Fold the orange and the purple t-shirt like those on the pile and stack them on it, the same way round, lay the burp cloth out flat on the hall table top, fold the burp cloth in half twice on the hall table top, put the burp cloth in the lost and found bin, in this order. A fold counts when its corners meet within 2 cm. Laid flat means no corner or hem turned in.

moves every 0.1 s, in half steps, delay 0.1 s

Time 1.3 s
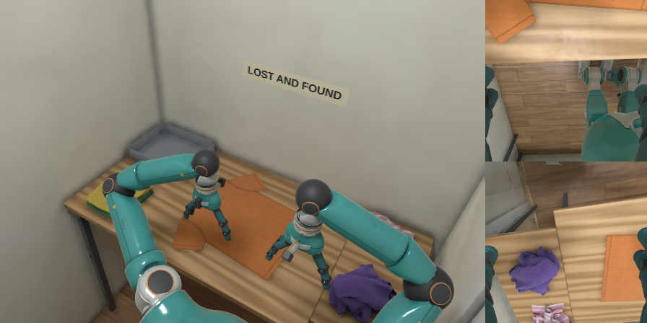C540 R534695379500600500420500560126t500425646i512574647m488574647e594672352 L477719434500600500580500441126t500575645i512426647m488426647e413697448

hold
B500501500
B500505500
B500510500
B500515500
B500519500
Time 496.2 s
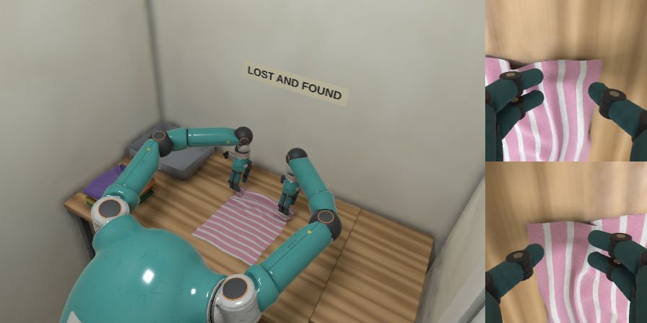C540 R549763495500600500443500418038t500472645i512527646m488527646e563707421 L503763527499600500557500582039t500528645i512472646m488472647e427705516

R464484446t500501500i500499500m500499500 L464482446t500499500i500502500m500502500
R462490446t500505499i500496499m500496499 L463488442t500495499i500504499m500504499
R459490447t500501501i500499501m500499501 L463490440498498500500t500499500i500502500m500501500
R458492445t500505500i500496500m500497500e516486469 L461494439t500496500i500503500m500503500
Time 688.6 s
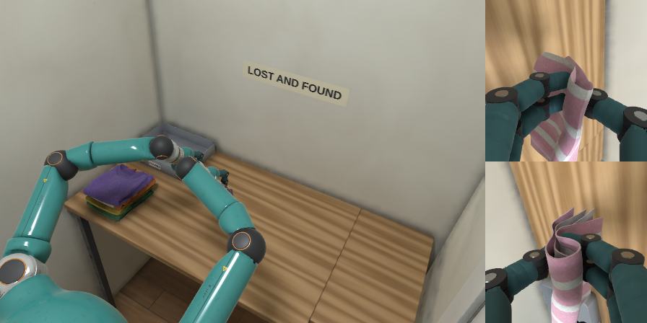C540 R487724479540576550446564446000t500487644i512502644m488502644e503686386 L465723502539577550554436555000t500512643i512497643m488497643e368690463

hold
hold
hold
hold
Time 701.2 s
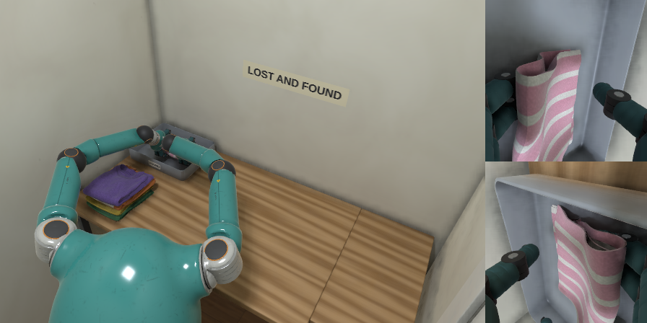C540 R450764578523571566468570436050t500466646i512533646m488533647e486712484 L422763591522572566532430564050t500534645i512467647m488467647e358713498

R495480488493500504500 L494480490491500504500
R495478488491500504500 L493480488490500506500
R491474486489500503500 L493474486490500506500
R488468483491500504500 L491468486491500504500
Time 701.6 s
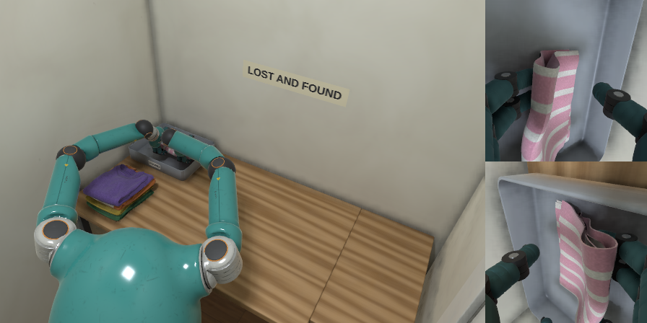C540 R449759575521576561466564431050t500466646i512533646m488534647e486708483 L421758589520576561534436569050t500534645i512467647m488467647e358710498

R486464480491500504500 L488466483491500504500
R486464480491500504500 L488462481491500504500
R484466480491500504500 L486462480491500504500
R488466481493500504500 L486464480493500504500
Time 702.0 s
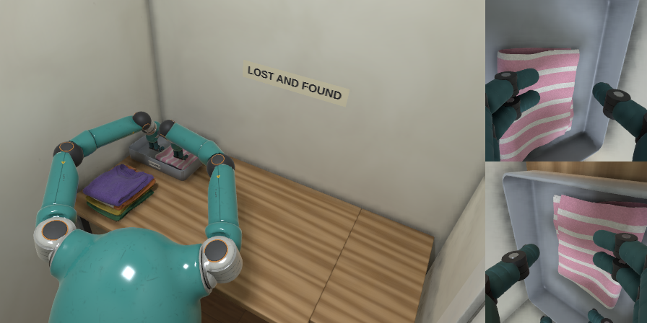C540 R446752571518581556464558427050t500466646i512533646m488534647e485704482 L418751585518581556536442573050t500534645i512467647m488467647e357705497

R493464480495498503500 L489464477495498503500
R501466478496496501500 L496464474496496501500
R508462477 L502464476
R511462478498498501500 L504464474498496501500
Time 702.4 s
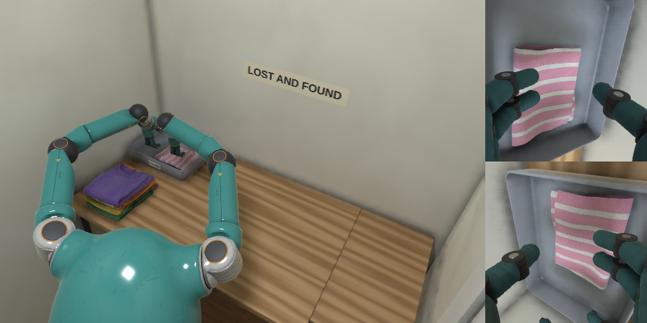C540 R444745567516583553464555425050t500466646i512533646m488534647e487700482 L416744580515583554536445575050t500534645i512467647m488467647e355701495

R514464477498496501500 L507464473498496501500
R514464475498496501500e529470491 L507466473498496501500
R512466474498496500500 L505468472
R511470472498496500500 L503468470498496500500
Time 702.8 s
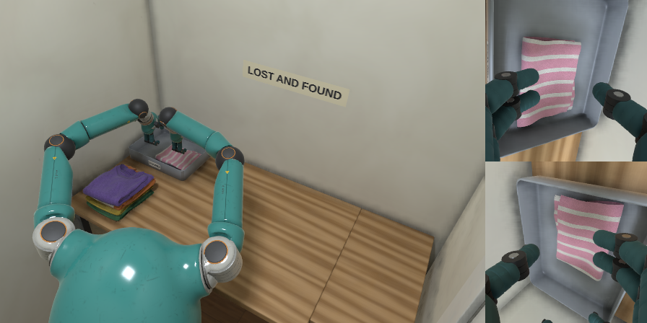C540 R447736561514584553466554423050t500466646i512533646m488534647e494695480 L417736574513584553534446577050t500534645i512467647m488467647e354696494

R513472472 L507468471498496500500
R515472473500498502500 L509470471
R517470473500496502500 L511472472500498500500
R517470471 L511474470500496500500
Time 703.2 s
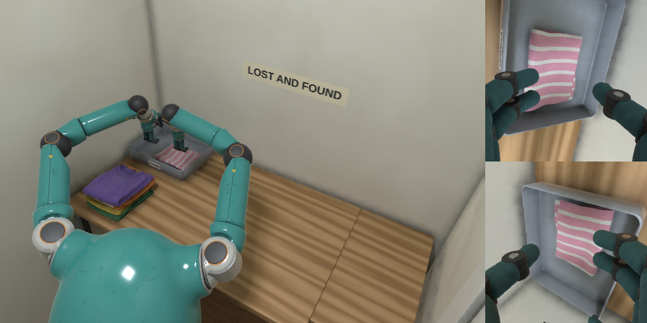C540 R450729554512584553468553422050t500466646i512533646m488534647e502689477 L419728567512584553532447578050t500534645i512467647m488467647e352691492

R518472469498498500500 L512474466e502476492
R517474471498496500500 L514474466498498500500e502474490
R515476473 L513476470500496500500
R514480477500498500500 L510480474
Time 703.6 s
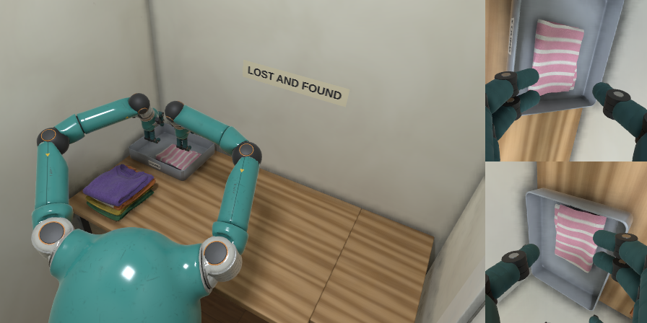C540 R454723548511584553470553421050t500466646i512533646m488534647e508686474 L422722560511584553530447579050t500534645i512467647m488467647e353686490

R511484482 L509486481
R507490487 L507492487
R503496495 L506496493
R502500499
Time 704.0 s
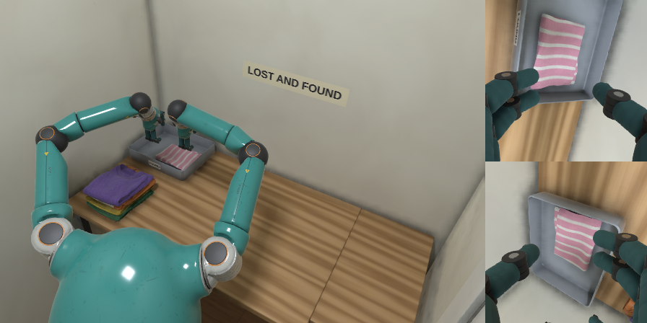C540 R456720544510584553470553421050t500466646i512533646m488534647e511685473 L423720556510584553529446579050t500534645i512467647m488467647e353685489

hold
R500500500
B499500499
B493500491
B481501476
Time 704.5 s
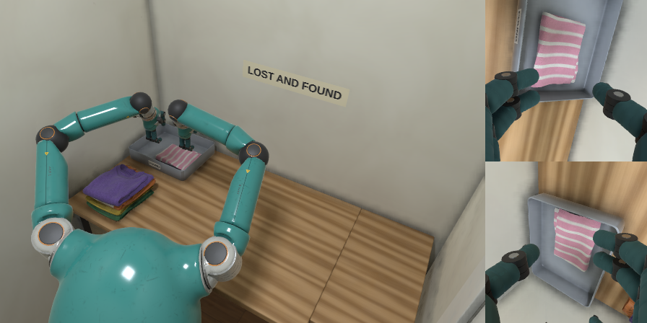C540 R457720543511585552469553421050t500466646i512533646m488534647e512685470 L425720555511584553530447579050t500534645i512467647m488467647e354685489

B469502460
B458504447
B450505438
B447505433
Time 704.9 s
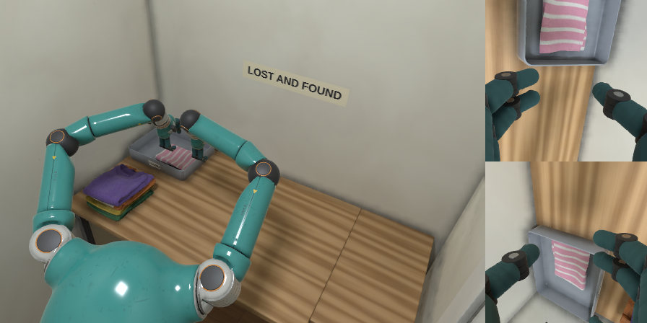C540 R477720520518584550458553426050t500466646i512533646m488534647e519685440 L446720537518584550542447574050t500534645i512467647m488467647e366685482

B448505432
B451505437
B458504446
B468502459
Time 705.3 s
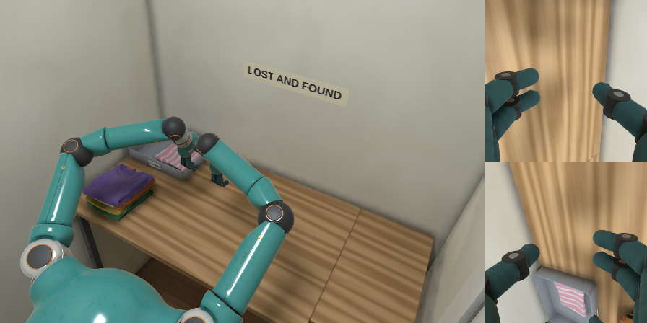C540 R495720486528584546444553436050t500466646i512533646m488534647e522685401 L469719509528584546555447564050t500534645i512467647m488467647e380685471

L499502504 B481501474
hold
hold
hold
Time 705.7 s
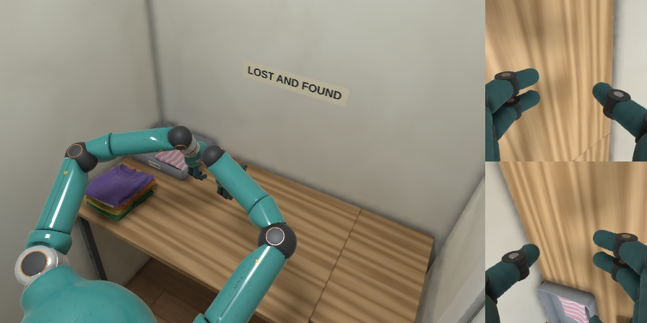C540 R499720479530584545442553439050t500466646i512533646m488534647e522685391 L474719502530584545558447562050t500534645i512467647m488467647e383685468

hold
hold
hold
hold
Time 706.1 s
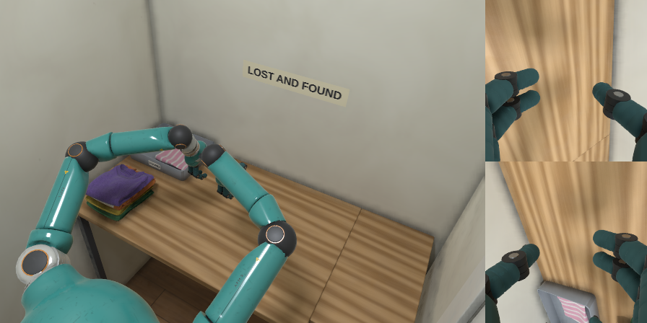C540 R499720479530584545442553439050t500466646i512533646m488534647e522685392 L474719502530584545558447562050t500534645i512467647m488467647e383685468

hold
hold
hold
hold
